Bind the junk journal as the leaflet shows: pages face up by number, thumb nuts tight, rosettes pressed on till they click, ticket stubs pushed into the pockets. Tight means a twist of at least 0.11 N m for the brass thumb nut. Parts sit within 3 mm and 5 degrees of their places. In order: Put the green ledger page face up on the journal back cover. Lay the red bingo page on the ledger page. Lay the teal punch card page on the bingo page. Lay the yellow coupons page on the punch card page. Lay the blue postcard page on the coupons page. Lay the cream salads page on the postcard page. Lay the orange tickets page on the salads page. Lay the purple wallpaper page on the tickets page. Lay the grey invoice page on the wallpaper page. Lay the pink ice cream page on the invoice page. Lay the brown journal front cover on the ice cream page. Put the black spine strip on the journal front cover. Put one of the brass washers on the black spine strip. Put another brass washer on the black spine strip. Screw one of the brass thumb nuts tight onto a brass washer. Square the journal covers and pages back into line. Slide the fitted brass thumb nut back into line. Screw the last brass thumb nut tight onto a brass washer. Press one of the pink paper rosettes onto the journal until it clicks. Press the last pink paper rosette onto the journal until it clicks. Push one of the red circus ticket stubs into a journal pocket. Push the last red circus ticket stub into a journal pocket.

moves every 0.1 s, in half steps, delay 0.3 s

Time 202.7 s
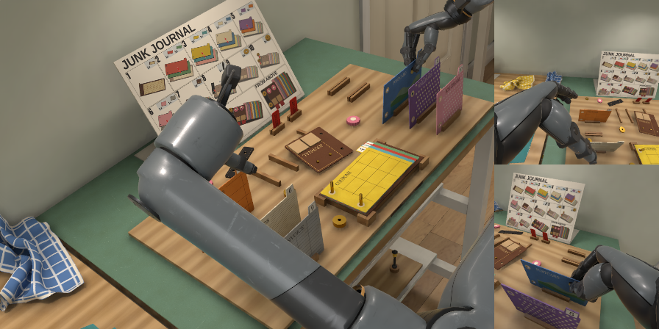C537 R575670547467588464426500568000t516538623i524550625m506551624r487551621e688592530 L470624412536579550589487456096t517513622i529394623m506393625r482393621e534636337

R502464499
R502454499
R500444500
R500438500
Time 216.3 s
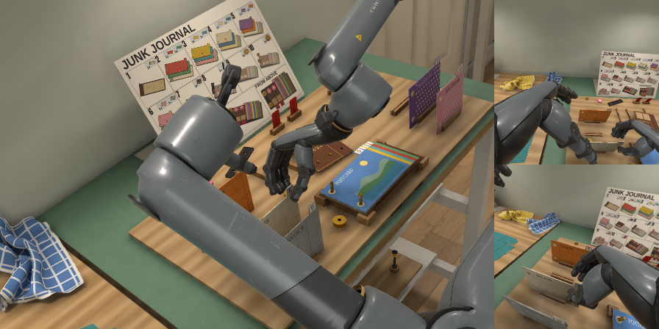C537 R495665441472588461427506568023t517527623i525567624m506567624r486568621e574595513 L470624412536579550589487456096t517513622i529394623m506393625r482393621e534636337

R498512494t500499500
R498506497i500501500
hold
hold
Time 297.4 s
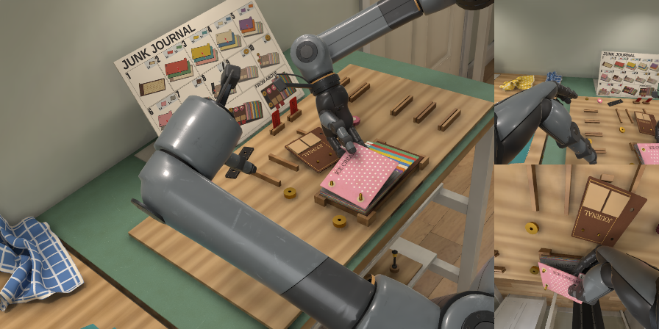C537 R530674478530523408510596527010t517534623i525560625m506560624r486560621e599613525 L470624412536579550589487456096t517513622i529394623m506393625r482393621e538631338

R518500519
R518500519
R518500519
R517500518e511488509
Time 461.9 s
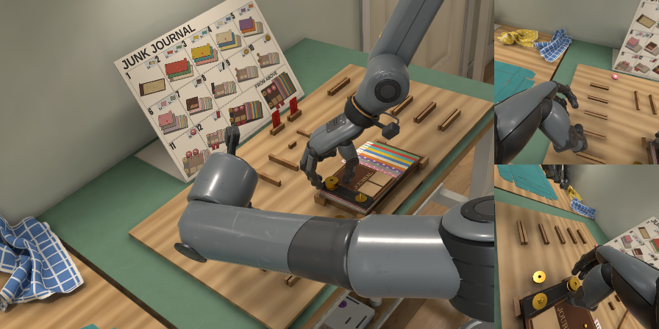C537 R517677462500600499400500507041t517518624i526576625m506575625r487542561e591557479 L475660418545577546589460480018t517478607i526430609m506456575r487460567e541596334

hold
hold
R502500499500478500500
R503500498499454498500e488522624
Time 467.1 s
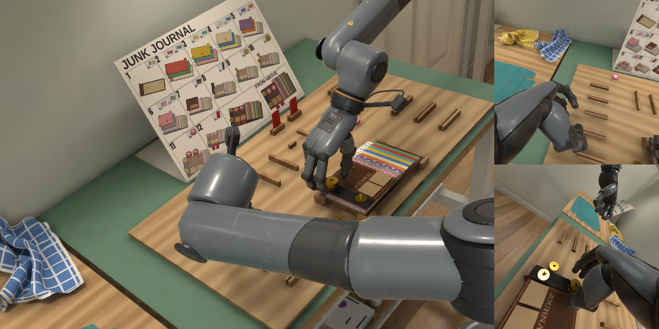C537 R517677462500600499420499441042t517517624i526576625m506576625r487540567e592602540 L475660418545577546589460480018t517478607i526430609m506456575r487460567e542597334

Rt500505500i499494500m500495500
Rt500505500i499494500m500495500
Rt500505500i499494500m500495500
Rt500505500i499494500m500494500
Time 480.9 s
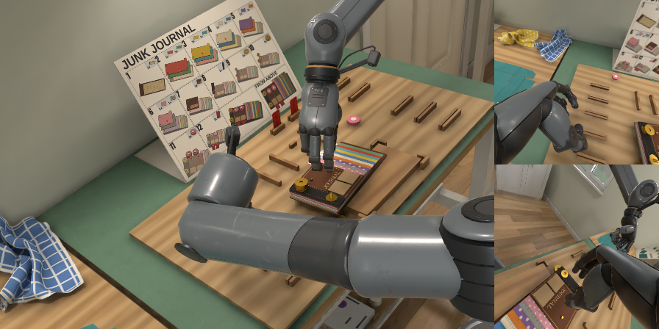C537 R516665465501600500477500403042t516517624i526576625m506576625r487540567e590582529 L475660418545577546589460480018t517478607i526430609m506456575r487460567e542596334

R499502503500466500500
R499500503500466500500
R499502503502464499500
R498502501502464499500
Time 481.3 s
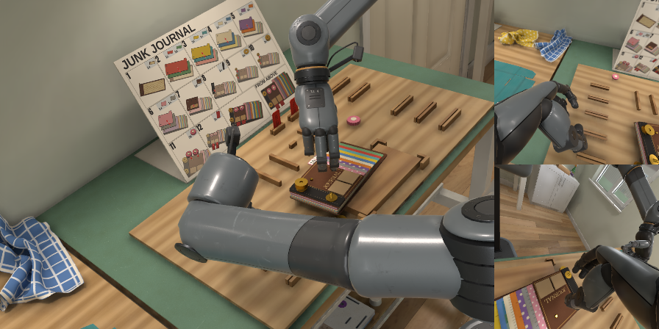C537 R516665465501600500501500400042t516517624i526576625m506576625r487540567e586587527 L475660418545577546589460480018t517478607i526430609m506456575r487460567e542596334

R498500501500466500500
R499500503500466500500
R499502503500464500500
R499502503500464500500
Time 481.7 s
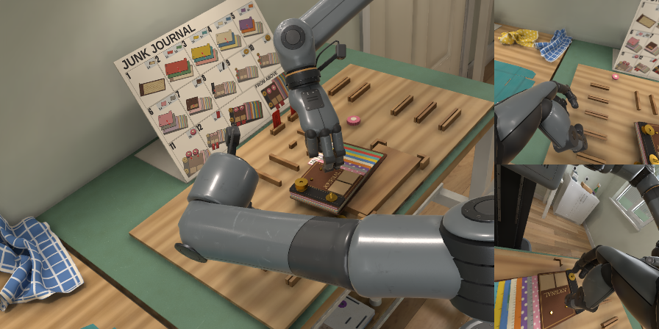C537 R516665466501600500530500405042t516517624i526576625m506576625r487540567e581591523 L475660418545577546589460480018t517478607i526430609m506456575r487460567e542596334

R498502501502464499500
R498502501502466499500
R499502503500466500500
R499500503500466500500
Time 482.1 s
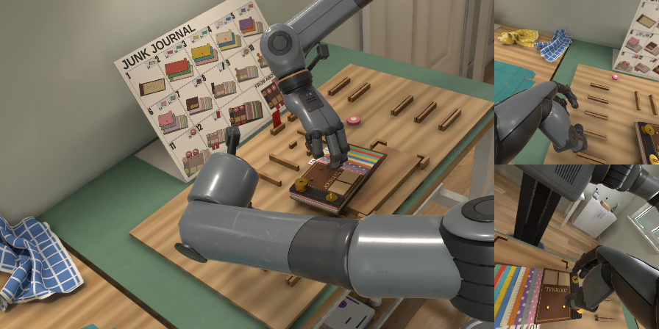C537 R516666466501600501552500415042t516517624i526576625m506576625r487540567e576594518 L475660418545577546589460480018t517478607i526430609m506456575r487460567e541596334

R499500503500468500500
R501500502502472499500
R500500500502478499500
R500500500501486502500
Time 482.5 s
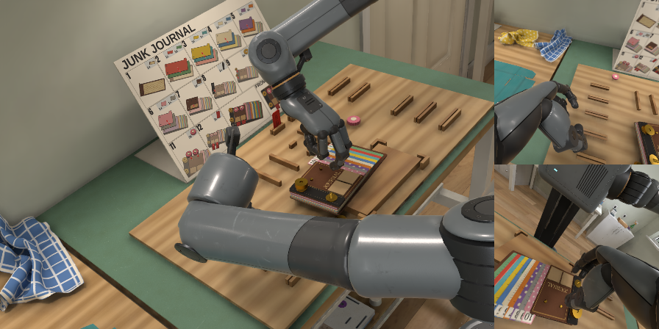C537 R516666467501600500572500431042t516517624i526576625m506576625r487540567e573597513 L475660418545577546589460480018t517478607i526430609m506456575r487460567e541596334

R501500502501492502500
R501500502500496500500
R500500500
hold
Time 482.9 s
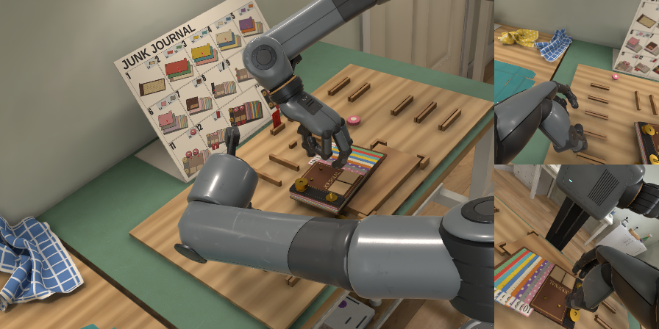C537 R516666467501600501580500440042t516517624i526576625m506576625r487540567e571598510 L475660418545577546589460480018t517478607i526430609m506456575r487460567e541596334

hold
hold
Rt500494501i501509500m500504500r500500501
Rt500476500i503527497m500518499r500502515
Rt500458491i504540489m500534494r499526541
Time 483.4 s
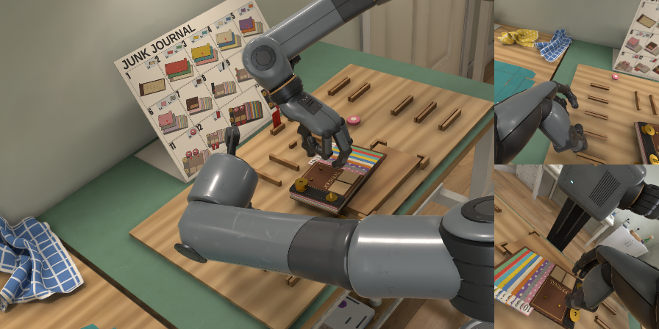C537 R516666467501600501580500441042t516517624i526576625m506576625r487540567e571598509 L475660418545577546589460480018t517478607i526430609m506456575r487460567e541596334

Rt501459486i504538486m500547485r495562545
Rt501468482i503529484m500535486r493587520
hold
Rt499485490i501507495m500509494
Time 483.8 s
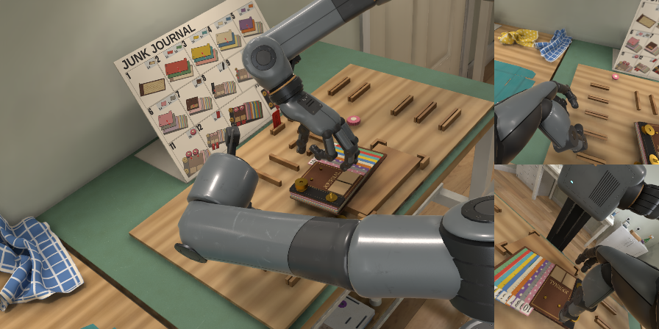C537 R516666467501600501580500441096t516480618i530614616m506609620r486563608e571598509 L475660418545577546589460480018t517478607i526430609m506456575r487460567e541596334

Rr499510494
hold
Rt500498497
hold
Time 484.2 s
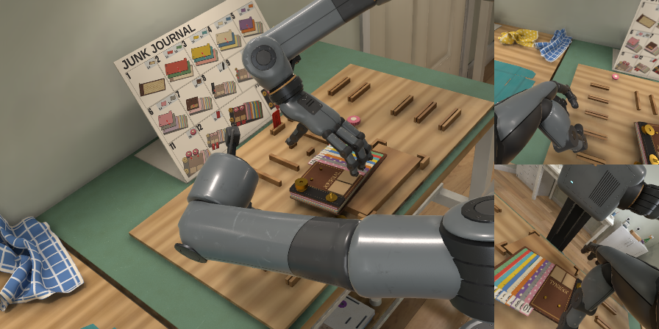C537 R516666467501600501580500441096t517465609i532630606m506630608r480629605e571598509 L475660418545577546589460480018t517478607i526430609m506456575r487460567e541596334

Rm500499500r500499501
R500502500i500499501m500499501
R501504502t500502501i500498502m500498502r500497502
R502510503i500499501m500500501r500497503
R502516503t500507505i500496503m500498501r501494505
R502520503498498501500t500504503i499495504m500495504r500496503
R505522504t500504505i499493506m500492506r501494504
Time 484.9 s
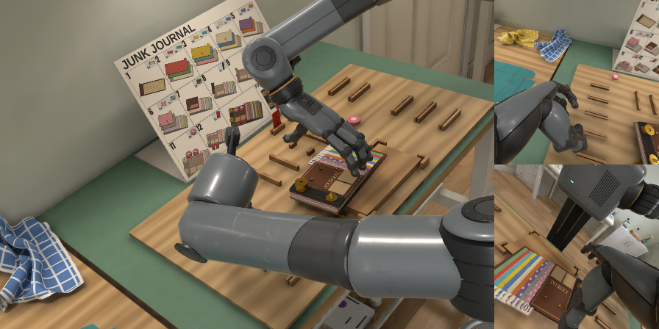C537 R516667467501600501580500440096t517465607i532629608m506630609r480629606e571599510 L475660418545577546589460480018t517478607i526430609m506456575r487460567e541596334

R505524504t500503505m500493506r501495504
R503524505t500504504i499495504m500495504
R503524505497500499500t500504502i499494504m500495504r500496503
R502524503t499502500i499494504m500495504r500495503
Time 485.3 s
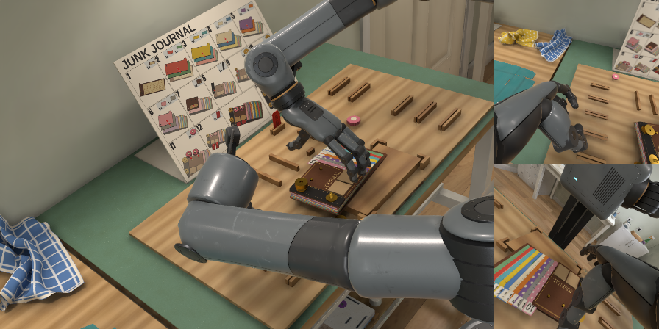C537 R517671468500600500581500441096t517470612i531623613m506624614r480623611e571601511 L475660418545577546589460480018t517478607i526430609m506456575r487460567e541596334

R501522502e498506497
R500520500
R502518499
R502516499
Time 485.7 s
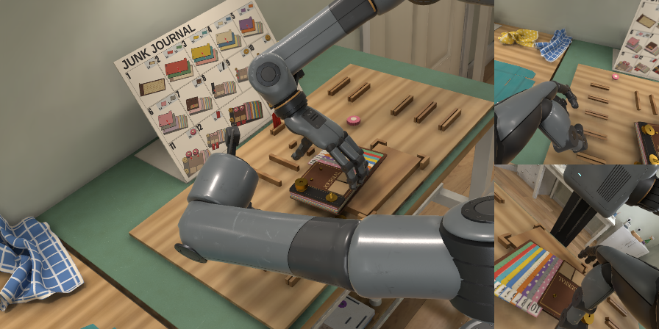C537 R517677469501600499581499441096t517475616i530616617m506618619r481617615e571603511 L475660418545577546589460480018t517478607i526430609m506456575r487460567e542596334

R500510500
R500506500m500499500
Rt500504502i500497501m500497500
Rt500501500i500501500m500499500
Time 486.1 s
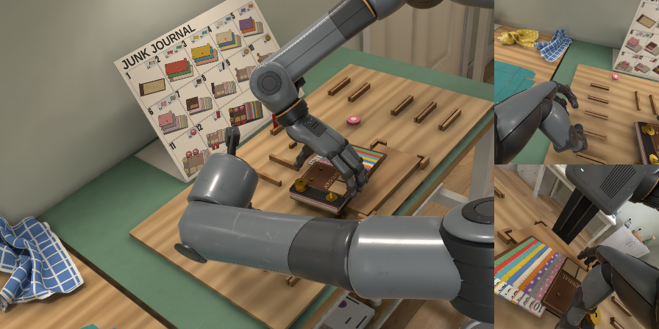C537 R517680468501600499581499441096t517477617i530615618m506617620r481616616e570605511 L475660418545577546589460480018t517478607i526430609m506456575r487460567e542597334

Ri500501500m500501500
hold
hold
R500502500
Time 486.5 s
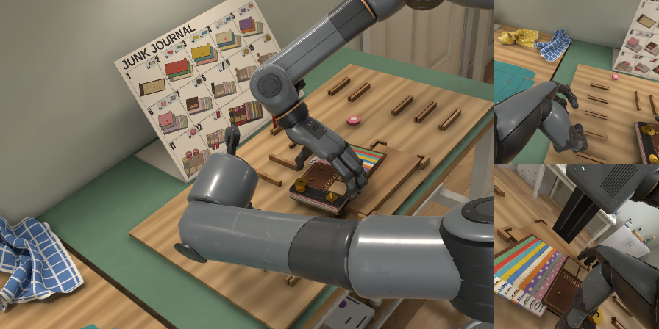C537 R517681468501600499581499441096t517478617i530615618m506616620r481616616e570605511 L475660418545577546589460480018t517478607i526430609m506456575r487460567e542597334

hold
R500506500
R500510500
R501512502
R501510502
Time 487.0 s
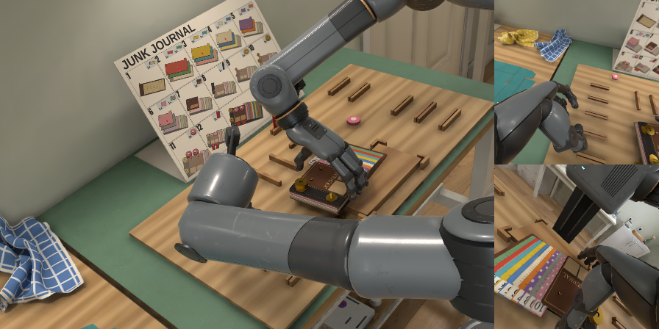C537 R517682468501600499581499441096t517478617i530615618m506616620r481616616e570605511 L475660418545577546589460480018t517478607i526430609m506456575r487460567e542597334

R500508500
hold
R500502500
hold
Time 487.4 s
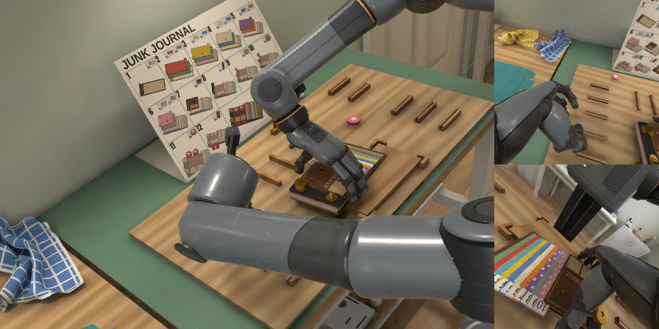C537 R517684469501600499581499441096t517478617i530615618m506616620r481616616e570607511 L475660418545577546589460480018t517478607i526430609m506456575r487460567e542597334

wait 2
Rt500505503i499495503m500495503r500496503
Rt500505502i500496502m500498501r500495503
Rt500501501m500498501r500499501
Rt500501500i500498501m500498501r500498501
Rt500503502i500496503m500495503r500496502
